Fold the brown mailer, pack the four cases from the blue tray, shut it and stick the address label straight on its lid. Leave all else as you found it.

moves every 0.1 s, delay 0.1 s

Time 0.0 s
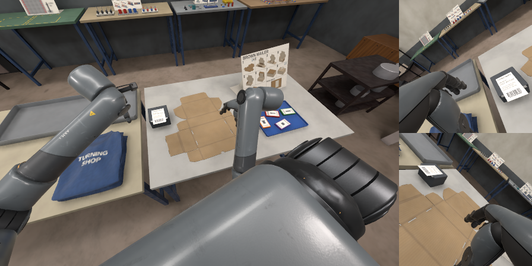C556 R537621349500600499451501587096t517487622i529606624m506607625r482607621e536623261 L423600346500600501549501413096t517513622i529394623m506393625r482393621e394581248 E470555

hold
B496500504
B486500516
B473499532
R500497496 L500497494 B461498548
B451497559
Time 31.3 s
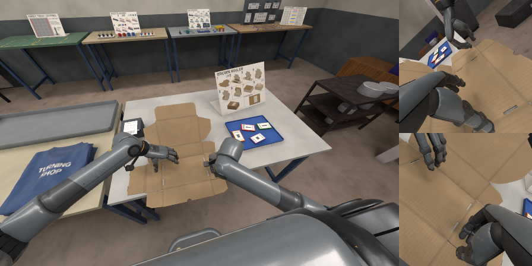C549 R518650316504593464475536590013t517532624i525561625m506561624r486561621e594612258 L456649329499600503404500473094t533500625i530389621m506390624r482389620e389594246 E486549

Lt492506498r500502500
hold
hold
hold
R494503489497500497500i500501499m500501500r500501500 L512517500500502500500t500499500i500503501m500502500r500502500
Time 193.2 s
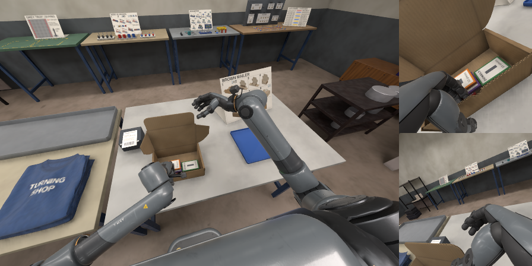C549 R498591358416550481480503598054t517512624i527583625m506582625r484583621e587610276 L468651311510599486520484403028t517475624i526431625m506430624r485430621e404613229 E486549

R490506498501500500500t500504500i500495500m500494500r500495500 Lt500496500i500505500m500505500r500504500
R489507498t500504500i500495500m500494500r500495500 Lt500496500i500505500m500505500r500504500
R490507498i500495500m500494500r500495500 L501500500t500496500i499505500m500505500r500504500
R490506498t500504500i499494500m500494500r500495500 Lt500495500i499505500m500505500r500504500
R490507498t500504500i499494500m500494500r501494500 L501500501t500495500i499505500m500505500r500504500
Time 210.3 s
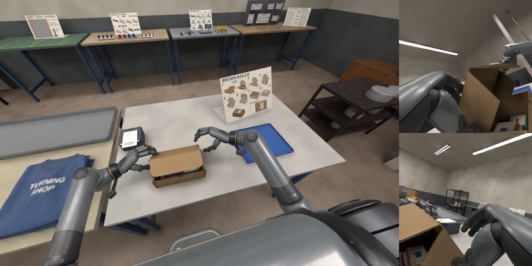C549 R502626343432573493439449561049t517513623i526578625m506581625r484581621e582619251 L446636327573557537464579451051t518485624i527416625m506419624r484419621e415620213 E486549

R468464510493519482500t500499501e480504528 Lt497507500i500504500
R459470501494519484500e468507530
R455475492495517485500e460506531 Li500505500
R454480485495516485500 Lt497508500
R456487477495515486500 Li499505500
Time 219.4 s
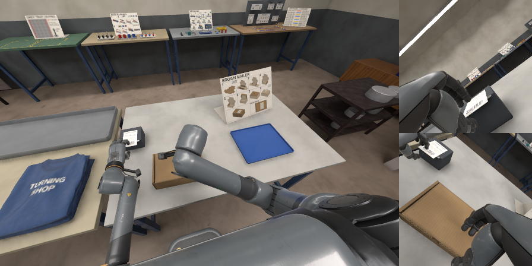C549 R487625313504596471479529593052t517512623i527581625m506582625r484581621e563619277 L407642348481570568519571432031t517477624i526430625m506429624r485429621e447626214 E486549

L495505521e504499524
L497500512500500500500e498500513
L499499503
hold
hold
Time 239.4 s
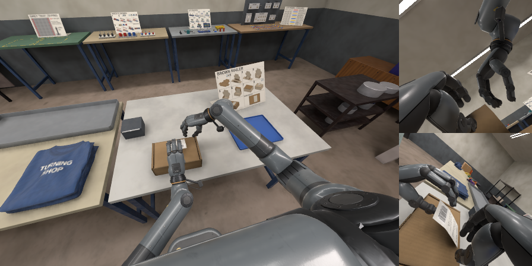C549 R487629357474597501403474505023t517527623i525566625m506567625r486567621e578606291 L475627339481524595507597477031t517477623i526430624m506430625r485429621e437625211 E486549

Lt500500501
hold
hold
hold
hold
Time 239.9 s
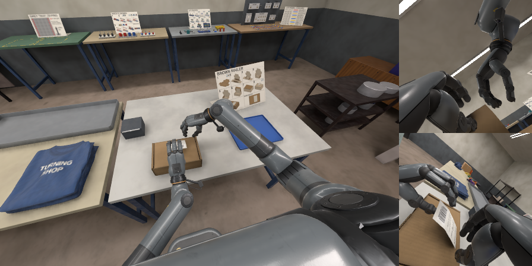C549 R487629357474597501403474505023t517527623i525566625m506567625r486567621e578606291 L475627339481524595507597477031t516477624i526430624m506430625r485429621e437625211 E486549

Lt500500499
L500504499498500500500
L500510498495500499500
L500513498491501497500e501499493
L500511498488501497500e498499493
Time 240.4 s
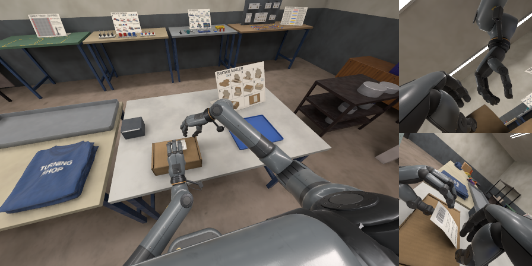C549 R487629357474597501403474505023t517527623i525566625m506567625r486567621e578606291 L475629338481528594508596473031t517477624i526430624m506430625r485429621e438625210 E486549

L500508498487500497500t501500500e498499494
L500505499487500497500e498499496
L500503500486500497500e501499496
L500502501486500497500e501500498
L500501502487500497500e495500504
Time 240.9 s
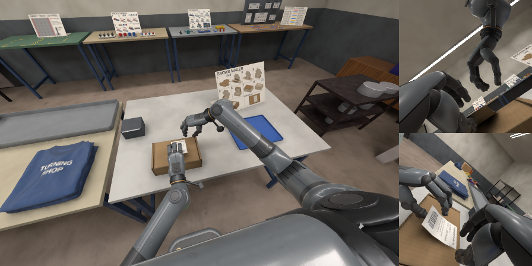C549 R487630357474597501403474505023t517527623i525566625m506567625r486567621e578606291 L475634338484551585513586451031t517477624i526430624m506430625r485429621e437624207 E486549

L499501502488500497500
L499502503488501497500t499501500e494501509
L500502503487500497500
L500502502490500498500
Lt499500500
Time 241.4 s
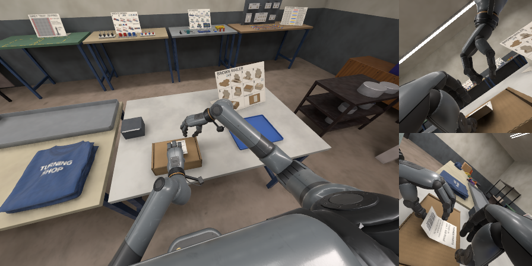C549 R487629357474597501403474505023t517527623i525566625m506567625r486567621e578606291 L475636339487570570517571432031t517477624i526430624m506430625r485429621e435625211 E486549

hold
hold
hold
hold
R487501498499497495500
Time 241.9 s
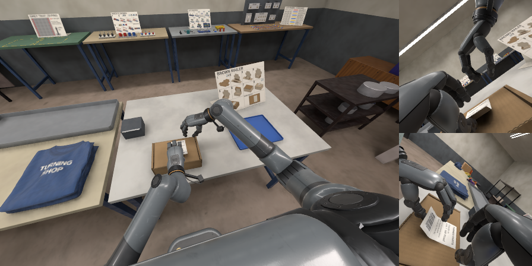C549 R487629357474597501403474505023t517527623i525566625m506567625r486567621e578606291 L475636339488573567518568429031t517477623i526430624m506430625r485429621e435625212 E486549

R474501495498494490500
R469503495498493489500
R470508495498493489500
R477514494498493488500 Lt500499500
R484519493498493489500
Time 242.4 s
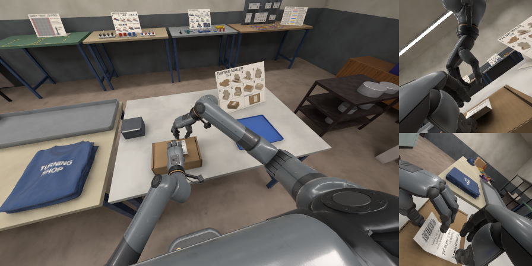C549 R476632355490599496401490495023t517527623i525566625m506567625r486567621e567601301 L475636339488573567518568429031t517477624i526430624m506430625r485429621e435625212 E486549

R491520495498496494500
R497519497
R501518498
R501516498501500500500
R501510499
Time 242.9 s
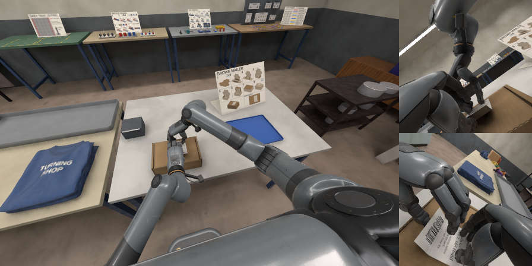C549 R472642352501600493401500489023t517527623i525566625m506567624r486567621e561601303 L475636339488573567518568429030t517477624i526430624m506430625r485429621e435625212 E486549

Lt500501500
Ri500501500
Rm500501502
hold
Rt500501500
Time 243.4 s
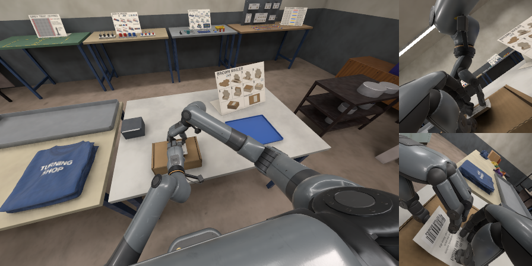C549 R471643353500600494401500489023t517526623i525566625m506566623r486567621e560601303 L475636339488573567518568429031t517477624i526430624m506430625r485429621e434625212 E486549

R502509500t500502500m500502502
hold
L500500500
Rm500503503 L500501499
L501501497
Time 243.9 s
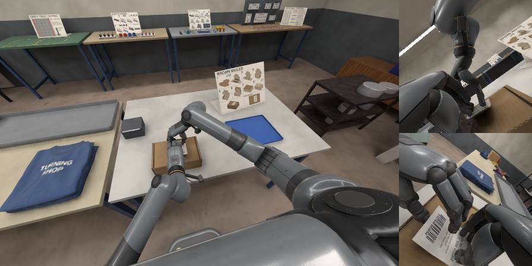C549 R471643353500600495401499489024t517526624i525567625m506566624r486567621e560601303 L475636339488573567518568429031t517477624i526430624m506430625r485429621e434625212 E486549

Rt500503500 L501501496
Rm500504503 L502500495t499501500
L501500495
Rt499503500m500505503
hold
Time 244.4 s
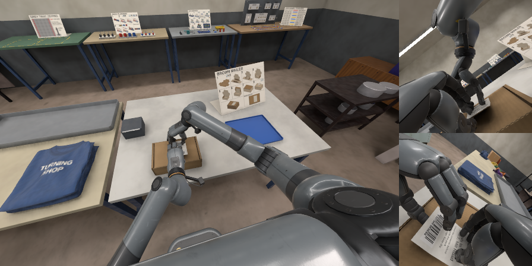C549 R471642353500600495401499489022t517527624i525567625m506565624r486567621e560601303 L475636336488573567518569429031t516477624i526430624m506430625r485429621e434625210 E486549

hold
Rm500506503 Lt501500500
hold
Rt499501499
L500501502
Rm500506503 L500501503
Rm500507504
hold
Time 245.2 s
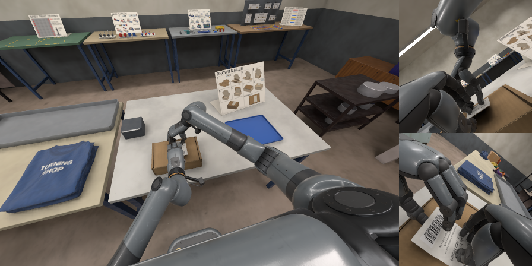C549 R471642353500600495401499489021t516528623i525567625m506565624r486567621e561601303 L475636337488573567518568429031t517477624i526430624m506430625r485429621e434625210 E486549

Rt500499500
Rm500508504
Rt501499500
Rm500509504 Le489499507
Rt501499500 Le480498513
Rm500509504 L499501501e482497511
L500501498e494499501
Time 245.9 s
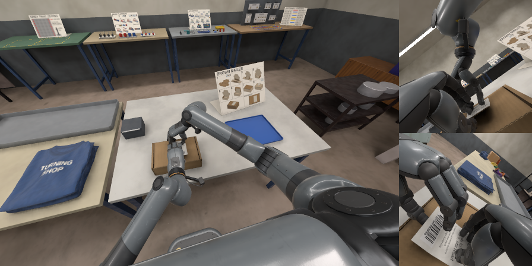C549 R471643353499600495401499489023t517527623i525567625m506566624r486567621e561601303 L475637337488573568518569429031t517477624i526430624m506430625r485429621e430624213 E486549

Rm500510504 L500501496e503500493
L501501494e504500491
L501500494
L501501492
L502501490
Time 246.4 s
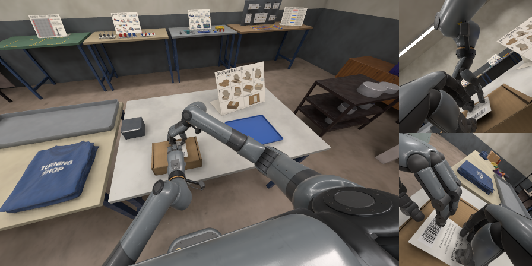C549 R471643353499600495401499489023t517527623i525567625m506566624r486567621e560601303 L476637333488573567518568429031t517477624i526430624m506430625r485429621e429624211 E486549

Rm500510505 L503500489
L501499487
Rm500511505 L498495481
L492489476
L480483477
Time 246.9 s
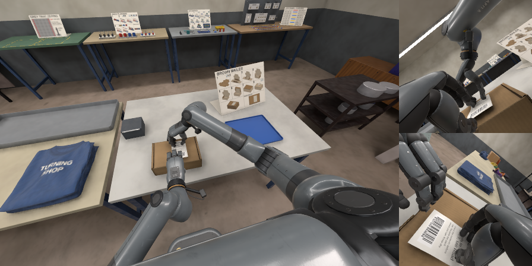C549 R471642353499600495401499489023t517527623i525567625m506566624r486567621e560601303 L476635324488573567518568429031t517477624i526430624m506430625r485429621e428622204 E486549

L470480481502498501500
L466481482510492504500
L466481482517489507500
Rm500512505 L468480482517491506500
L472482485513494504500
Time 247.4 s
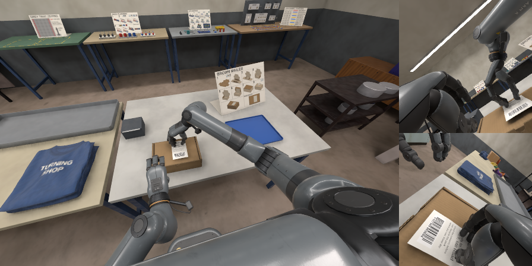C549 R471642353499600495401499489023t517527623i525567625m506566624r486567621e561601303 L459623312476559577520580444031t517477624i526430624m506430625r485429621e421615189 E486549

Rm500512504 L483490493507497502500
L494498499
L499501502
hold
hold
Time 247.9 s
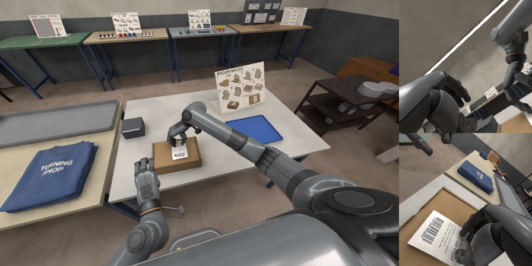C549 R471642353499600495401499489023t517527623i525567625m506566624r486567621e561601303 L453619309472552581520586452031t517477624i526430624m506430625r485429621e417611184 E486549

Rm500512504
L498502502
hold
Rm500513505 L499501502
hold
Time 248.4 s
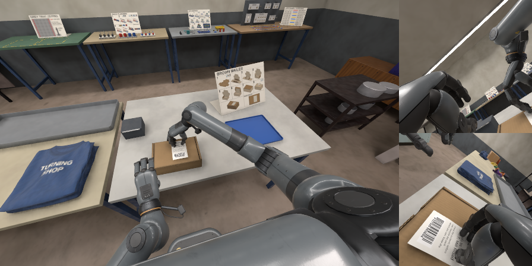C549 R471643353499600495401499489023t517527623i525567625m506567624r486567621e561601303 L453619309471551581520586452031t517477624i526430624m506430625r485429621e417611184 E486549

hold
R501504500
R501499500
R500495500
R500492497m500508502
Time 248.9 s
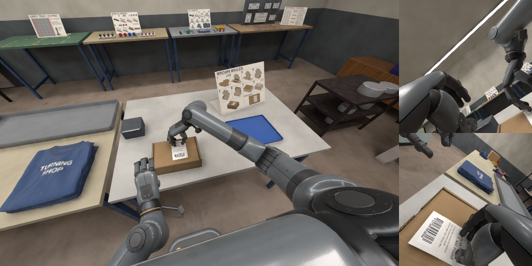C549 R472641352500600494401500489027t517527623i525567625m506573628r486567621e561601303 L453619309471552581520586452031t517477624i526430624m506430625r485429621e417611183 E486549

R503492483m500500499
R506496472m500491497
R505503479m500490496
R502507493m500492497
R499510500
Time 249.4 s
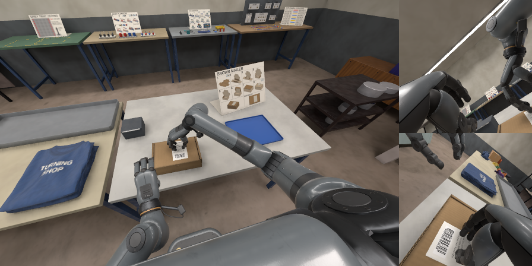C549 R473640344501600494401500489025t517527623i525567625m506569625r486567621e566603300 L453619309471552581520586452031t517477624i526430624m506430625r485429621e417611184 E486549

R499510501
R500509500
R501509499
R502509500
R502509500i500499500m500502501
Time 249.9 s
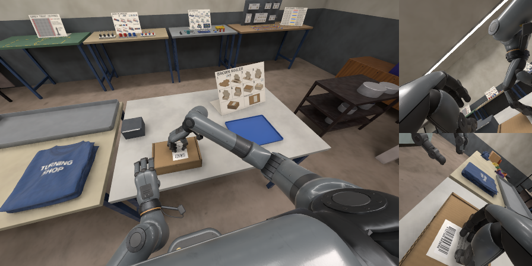C549 R473643345500600494401499489023t517527623i525567625m506566623r486567621e565604299 L453619309471551581520586452031t517477624i526430624m506430625r485429621e417611184 E486549

Rt500505499i500496499m500500501
R502508500t501511497i499493498m500499500
R502503500t501514497i499492498m500498500
R502498500
R502492500t499491503i501506502m500502502
R501488497
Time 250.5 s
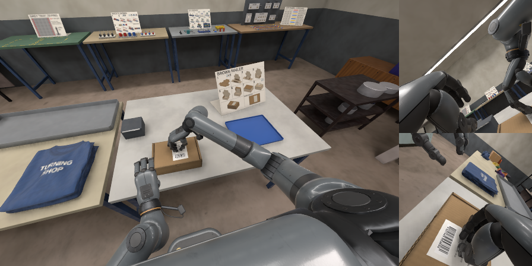C549 R473643344500600494401500489006t518539620i525559623m506564623r486567621e566604298 L453619309471552581520586452031t517477624i526430624m506430625r485429621e418611183 E486549

R503491483
R506496472
R505503479
R502508492
R500510500
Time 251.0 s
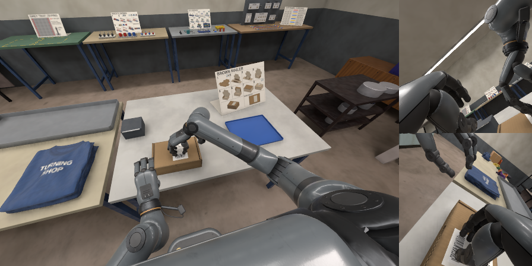C549 R475639336501600494401500489023t517527624i525566625m506567625r486567621e570606295 L453619309471552581520586452031t517477624i526430624m506430625r485429621e418611183 E486549

R499511501
R500510500
R501510499
hold
hold
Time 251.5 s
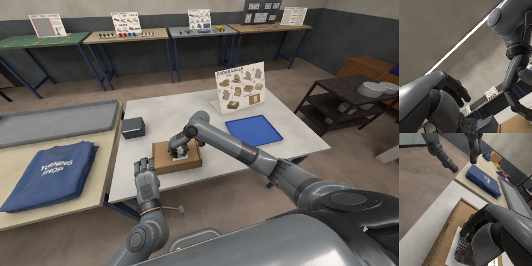C549 R475643336500600494401499489022t517527624i525566625m506565624r486567621e570606295 L453619309471552581520586452031t517477624i526430624m506430625r485429621e418611184 E486549

hold
R502502500t500495500i501506500m500507502r500505500
R502495500t500488499i501513499m500515501r499510500
R500488500t500484499i501515499m500521501r499512500
R502483501t500490500i501509500m500514500r499510500
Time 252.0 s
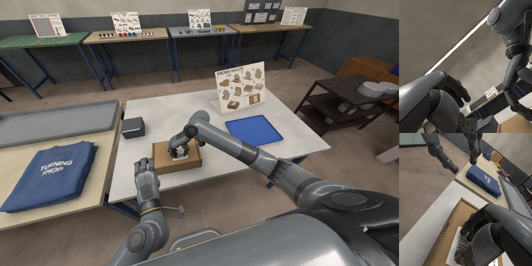C549 R475642336501600494401500489033t517522624i526572625m506572625r485571621e571606294 L453619309471552581520586452031t517477624i526430624m506430625r485429621e418611183 E486549

R514481506501503503500m500503500
R527480512502507506500m500497500
R534481515502508507500
R535481516502509507500e524500484
R533481516502509507500e521500484
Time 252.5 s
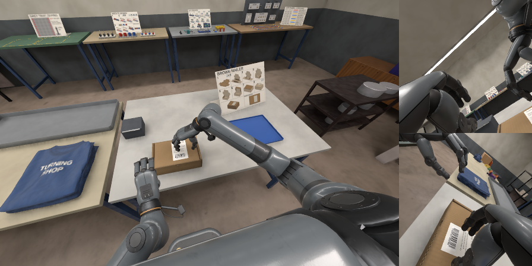C549 R485632340493600497400493497053t517512624i527581625m506582625r484581621e579605291 L453619309472552581520586452031t517477624i526430624m506430625r485429621e418611183 E486549

R532481516502508507500e520499485
R533481516502508506500
R531483514502508506500
R519489509501505504500
R506496503
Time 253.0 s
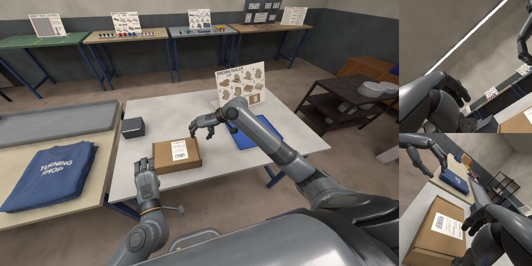C549 R503621349480598503403480513053t517512624i527581625m506582625r484581621e590604283 L453619309472552581520586452031t517477624i526430624m506430625r485429621e418611183 E486549

R500500501
hold
hold
hold
hold
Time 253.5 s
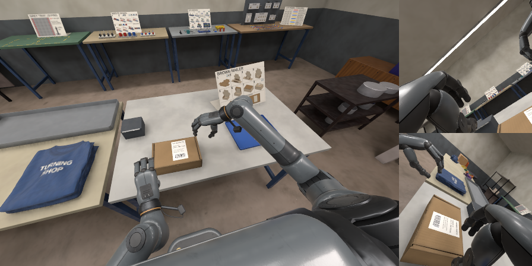C549 R504620350479598503403479514053t517512624i527581625m506582625r484581621e591604282 L453619309471552581520586452031t517477624i526430624m506430625r485429621e418611183 E486549

hold
R500500499
hold
hold
hold
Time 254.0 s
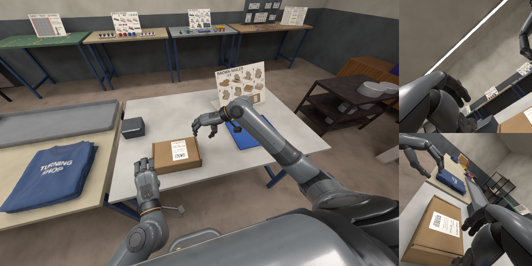C549 R504620350479598503403479514053t517512624i527581625m506582625r484581621e591604282 L453619309471552581520586452031t517477624i526430624m506430625r485429621e418611183 E486549

R515496500t500495500i501505500m500505500r499506500 L484497497508497502500t500506500i501494500m500494500r499494500
R529491500t500490500i501510500m500510500r499510500 L469493493515494504500t500511500i501488501m500488500r499488500
R535488499 L464490491514495505500t500512500i501488501m500488500r499488500
R535488499 L464490491511498504500i501493500
R534488499 L463490491510500503500
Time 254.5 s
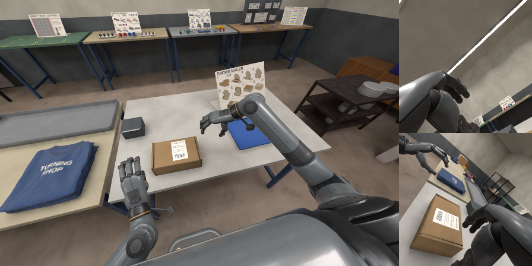C549 R516617350479598504403479514071t517503624i528590625m506591625r484591621e596602279 L440615306464535587517594469053t517488624i527418625m506418625r484418621e413607181 E486549

R532489500 L465491492509501503500
R519494500 L479495496505501502500
R506499500 L493498499
R501500501
hold
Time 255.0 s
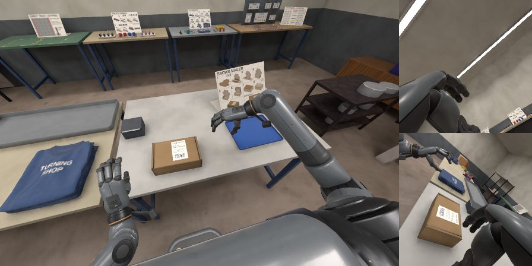C549 R527613350479598503403479514073t516502624i528591625m506591625r483591621e601599274 L429612304465525590513597479057t517490624i527417625m506416625r484416621e404599179 E486549

hold
hold
L500499499
L501499498
hold
hold
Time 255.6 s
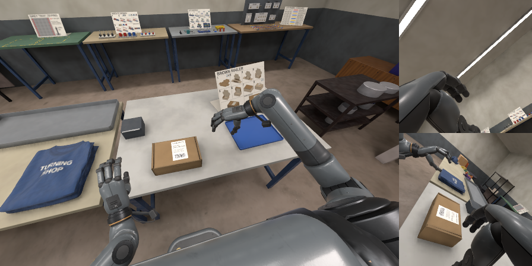C549 R527613350479598503403479514073t516502624i528591625m506591625r483591621e601599275 L429612303465525590514597478057t517490624i527417625m506416625r484416621e405599178 E486549

hold
hold
hold
hold
hold
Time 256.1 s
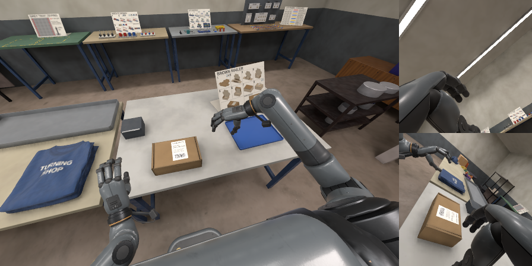C549 R527613350479598503403479514073t516502624i528591625m506591625r483591621e601599275 L429612303465525590514597478057t517490624i527417625m506416625r484416621e405599178 E486549

hold
hold
hold
hold
hold
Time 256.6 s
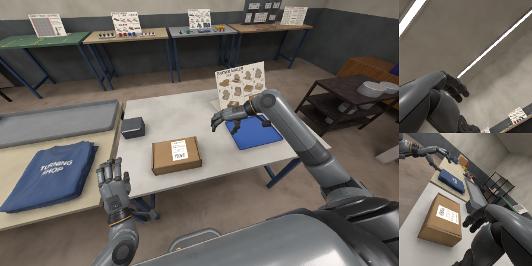C549 R527613350479598503403479514073t516502624i528591625m506591625r483591621e601599275 L429612303465525590514597478057t517490624i527417625m506416625r484416621e405599178 E486549

done
